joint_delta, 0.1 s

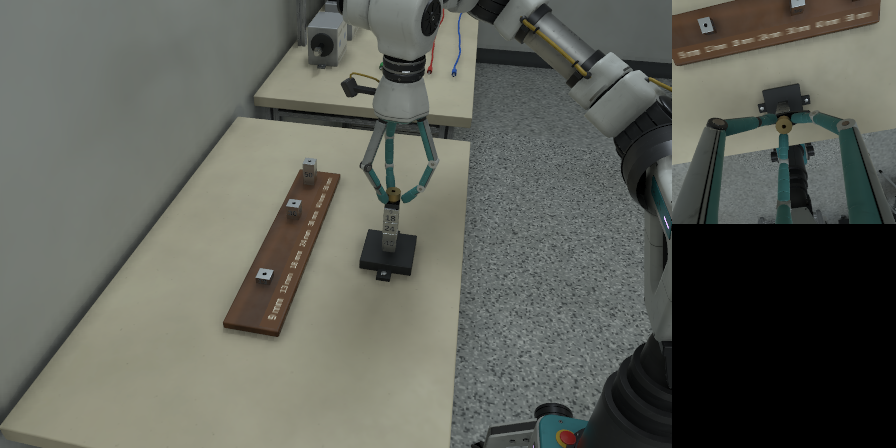R joints 134 30 -97 96 -63 96 16, 508 -36 137, 0 0 -100, -65 -76 0, 26, tips 0 -19 199, 17 9 199, -17 9 200. Torso joints 180. Base. Camera 433 732 667, 17 -77 -61, -98 -22 0

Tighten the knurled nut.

R462500551497473532135502t500499500i501500500m499501500 B500500500
